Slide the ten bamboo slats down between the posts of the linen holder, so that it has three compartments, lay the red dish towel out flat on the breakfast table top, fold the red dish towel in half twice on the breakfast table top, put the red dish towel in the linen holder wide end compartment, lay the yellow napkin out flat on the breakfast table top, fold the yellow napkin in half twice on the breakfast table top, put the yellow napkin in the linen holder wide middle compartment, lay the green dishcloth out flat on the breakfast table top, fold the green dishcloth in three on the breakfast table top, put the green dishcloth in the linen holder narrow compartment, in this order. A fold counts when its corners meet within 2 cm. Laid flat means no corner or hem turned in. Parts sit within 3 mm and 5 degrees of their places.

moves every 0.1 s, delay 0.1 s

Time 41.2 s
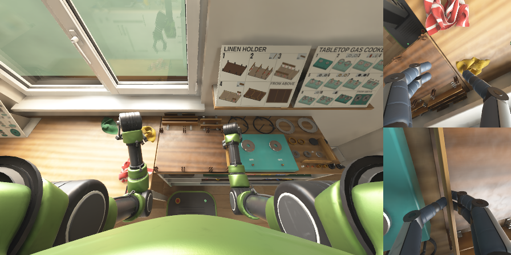C558 R561708342483598500402483502000t500493642i512509647m488509647e554654256 L424658334499600500423499564060t500539645i512462646m488462646e443654253 E500558

R500506499
R500506499
hold
R500503499
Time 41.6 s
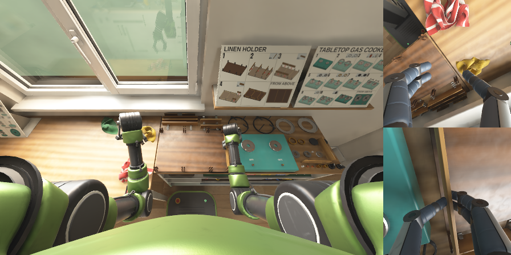C558 R561710341482598500402482502000t500493642i512509647m488509647e554654255 L424658334499600500423499564060t500539645i512462646m488462646e443654253 E500558

hold
hold
Rt500523487i500475487m500474486
hold
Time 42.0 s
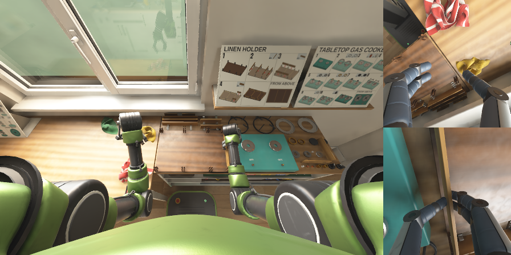C558 R561711341482598500402482502000t500493642i512509647m488509647e554654256 L424658334499600500423499564060t500539645i512462646m488462646e443654253 E500558

hold
R500502499
R500504499500499499500
R500506499500499498500
R500507499
R500508499501499498500
